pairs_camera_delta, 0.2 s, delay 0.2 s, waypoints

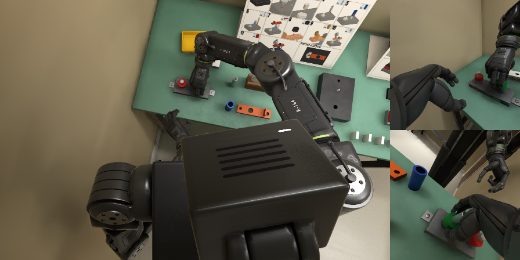R 28 -173 986, 0 15 99, -28 95 -14, 36, tips 13 15 104, 20 64 105, 5 64 106, -8 34 55, -18 33 49. L -47 -46 902, 17 -43 89, 78 61 15, 39, tips 12 -13 104, 20 -66 105, 5 -65 105, -9 -34 56, -18 -33 50. Base. Camera 1004, 0 -15 -99

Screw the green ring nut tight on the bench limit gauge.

R: position x=+1 y=+0 z=+1 rotation rx=+0.1 ry=+0.4 rz=-0.3 grip=-6 thumb thumb_x=+0 thumb_y=+4 thumb_z=+0 index index_x=+0 index_y=-5 index_z=+0 middle middle_x=+0 middle_y=-6 middle_z=-1 little little_x=+0 little_y=+0 little_z=+0 | L: position x=+1 y=+0 z=+0 rotation rx=+0.0 ry=-0.1 rz=+0.0 grip=+1 thumb thumb_x=+0 thumb_y=+1 thumb_z=+0 ring ring_x=+0 ring_y=+0 ring_z=-1 little little_x=+1 little_y=+0 little_z=-1 | base forward=+0 left=+0 turn_left=+0.0
